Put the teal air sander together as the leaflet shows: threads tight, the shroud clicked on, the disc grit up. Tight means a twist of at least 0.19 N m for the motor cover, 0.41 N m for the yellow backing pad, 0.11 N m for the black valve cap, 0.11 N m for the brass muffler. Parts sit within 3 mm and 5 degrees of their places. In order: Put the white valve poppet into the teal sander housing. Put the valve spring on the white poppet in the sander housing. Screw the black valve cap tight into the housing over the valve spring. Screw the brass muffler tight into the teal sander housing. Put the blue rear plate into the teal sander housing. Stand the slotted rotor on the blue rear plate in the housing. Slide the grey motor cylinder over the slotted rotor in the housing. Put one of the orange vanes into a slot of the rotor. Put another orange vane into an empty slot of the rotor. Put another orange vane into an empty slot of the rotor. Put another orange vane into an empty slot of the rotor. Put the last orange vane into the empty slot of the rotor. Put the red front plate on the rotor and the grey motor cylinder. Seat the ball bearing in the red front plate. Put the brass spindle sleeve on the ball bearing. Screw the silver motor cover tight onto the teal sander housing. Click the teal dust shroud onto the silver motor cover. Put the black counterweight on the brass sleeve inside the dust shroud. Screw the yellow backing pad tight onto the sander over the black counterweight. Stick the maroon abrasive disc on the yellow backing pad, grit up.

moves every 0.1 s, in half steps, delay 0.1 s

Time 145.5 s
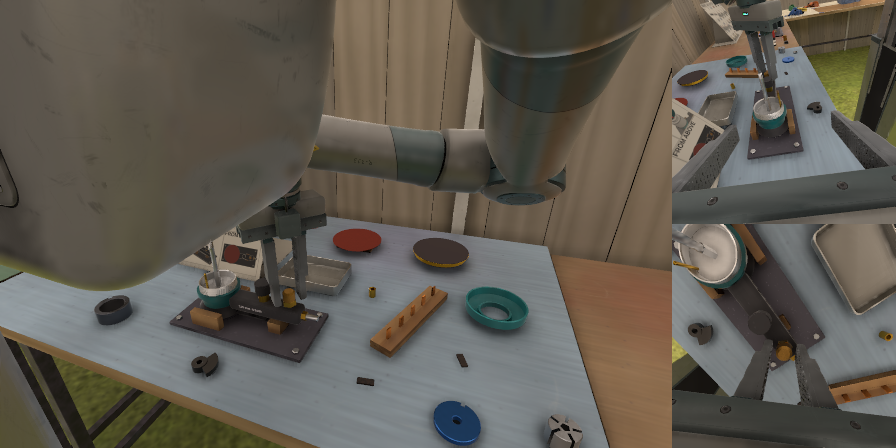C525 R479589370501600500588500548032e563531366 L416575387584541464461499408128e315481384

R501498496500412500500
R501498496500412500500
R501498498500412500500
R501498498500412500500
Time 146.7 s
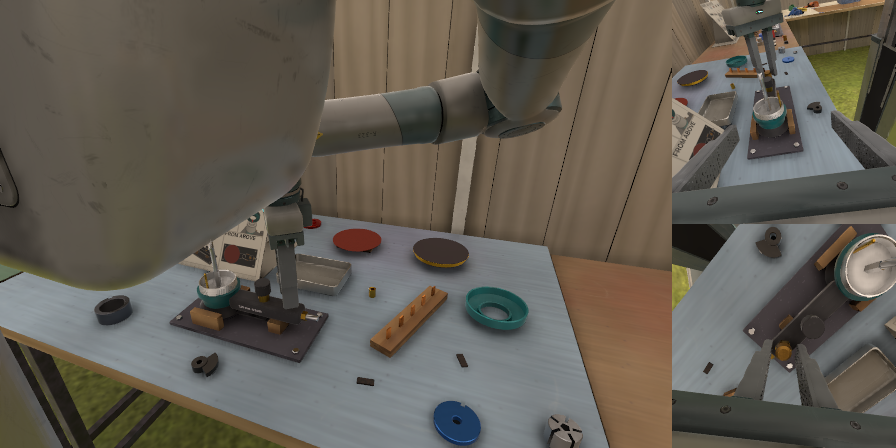C525 R479589371500600500468501595032e562510379 L416575387584541464461499408128e315481384

R501500498500468500500
R501498498
hold
hold
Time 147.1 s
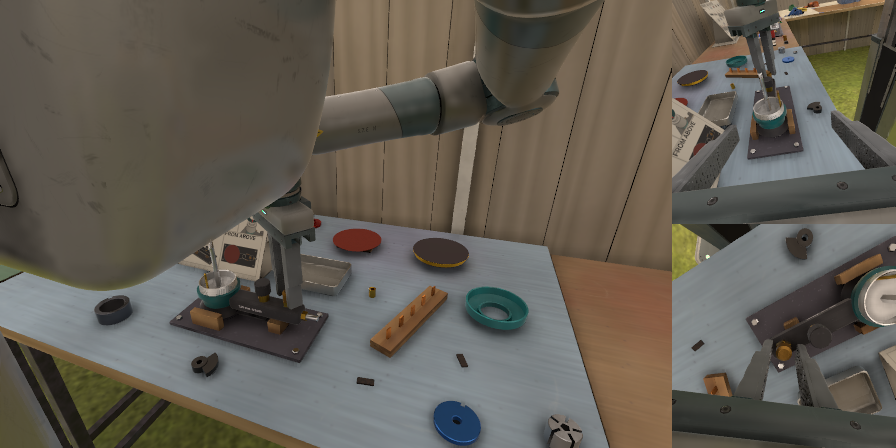C525 R479589371501600500446501584032e561507380 L416575387584541464461499408128e315481384

hold
hold
R500500496500500500496
hold
R501500496500500500496
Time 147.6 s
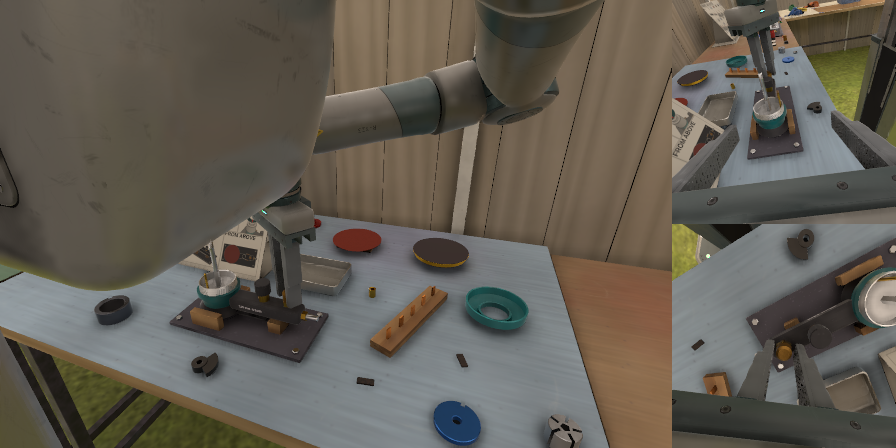C525 R479589371501600500446501584028e561507380 L416575387584541464461499408128e315481384

R501498498
R501498498500500500496
hold
R501498496500500500496
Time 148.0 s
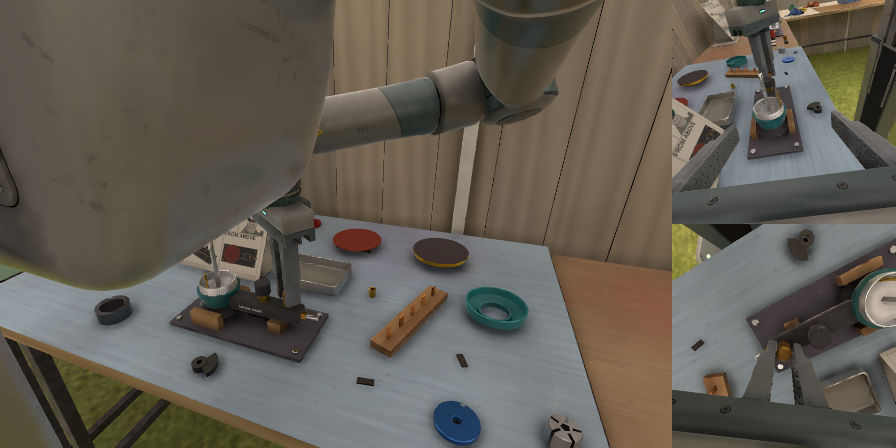C525 R479589371501600500446501584020e561507380 L416575387584541464461499408128e315481384

hold
R501498496500500500496
hold
hold
hold
hold
hold
hold
R501498498
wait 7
R501498498500510500500
R501498498500536500500
R501498498500566500500
R501498498500588500500
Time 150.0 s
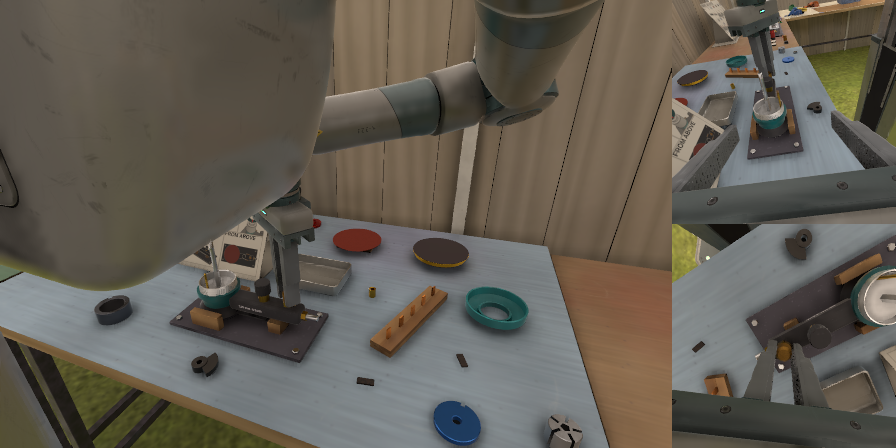C525 R479589371501600499450501586020e561508380 L416575387584541464461499408128e315481384

R501498498500600500500
R501498498502604501500
R501498496502604501500
R501498496502604501500
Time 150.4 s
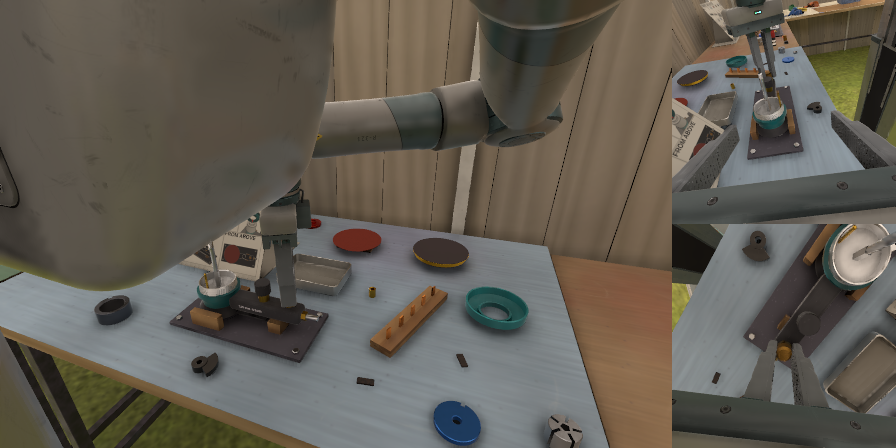C525 R479589371501600499496501600020e563515376 L416575387584541464461499408128e315481384

R503498497500604500500
R503498497500606500500
R501498496500606500500
R501498496500606500500
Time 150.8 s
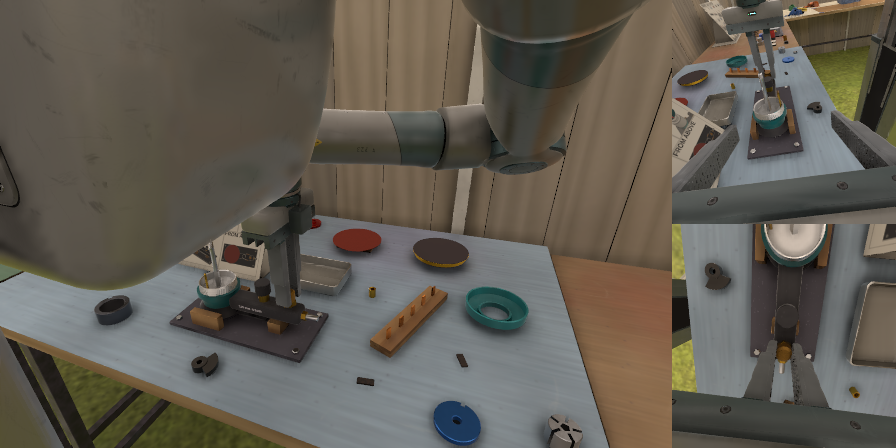C525 R479589371500600499549500587020e563524371 L416575387584541464461499408128e315481384

R501498496500604500500
R501498498500604500500
R501498498500604500500
R503498499502604501500
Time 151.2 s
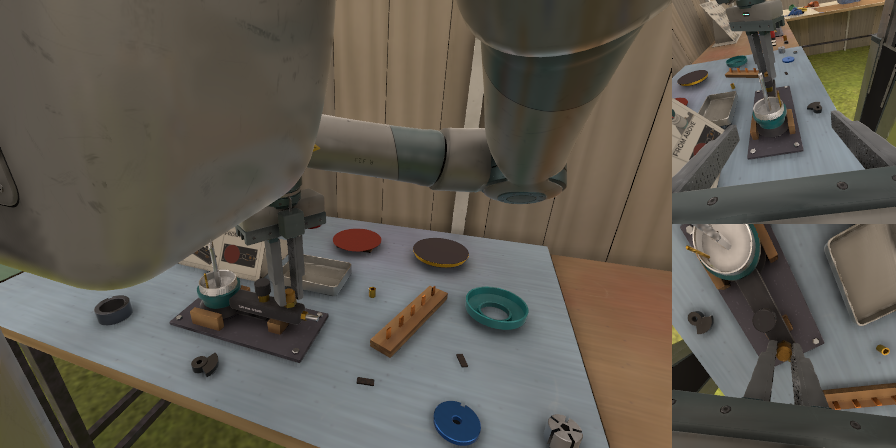C525 R479589370500600499587500549020e563532365 L416575387584541464461499408128e314481384

R503498499502604501500
R503498499502606501500
R503498497500606500500
R503498497500606500500
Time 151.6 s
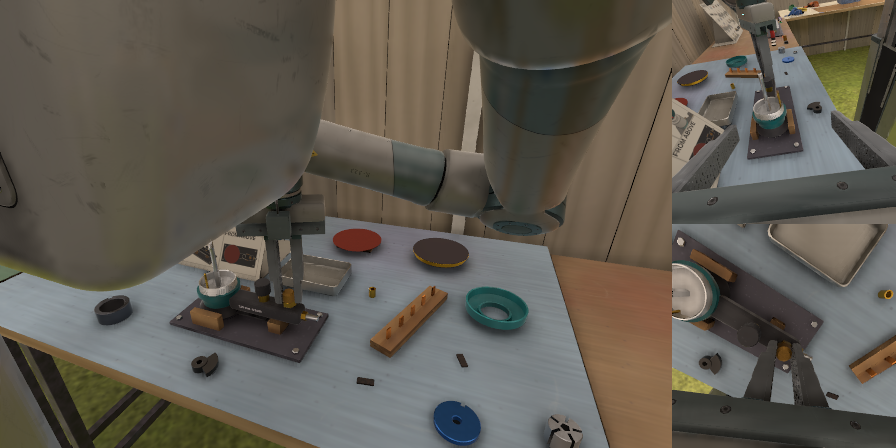C525 R479589370500600500600500496020e561541358 L416575387584541464461499408128e315481384

R503498497500604500500
R501498496501604498500
R501498496501604498500
R501498496501604498500
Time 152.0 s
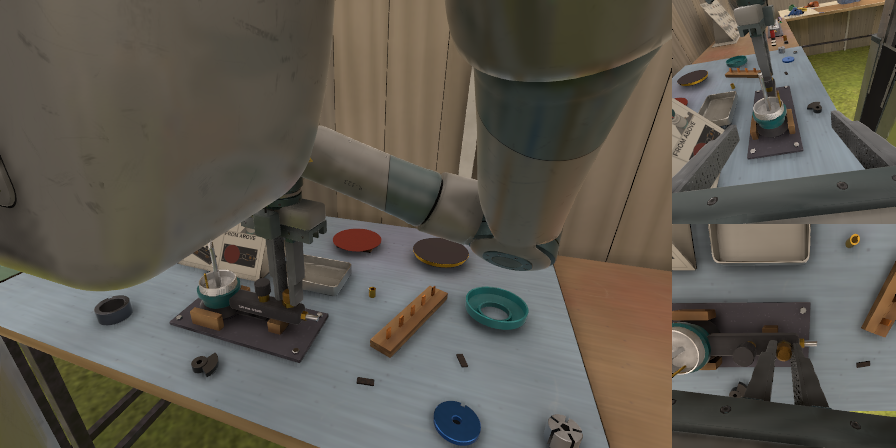C525 R479589370500600500583500444020e557550351 L416576387584541464461499408128e315481384

R501498496500596500500
R501498496500568500500
hold
R501498496500516500500
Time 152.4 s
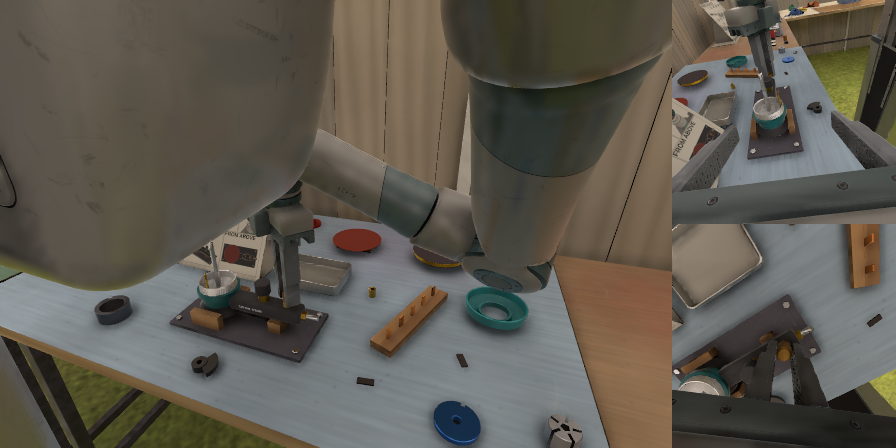C525 R479589370500600500545500411020e554554347 L416575387584541464461499408128e315481385

hold
hold
hold
R501498498500500500515
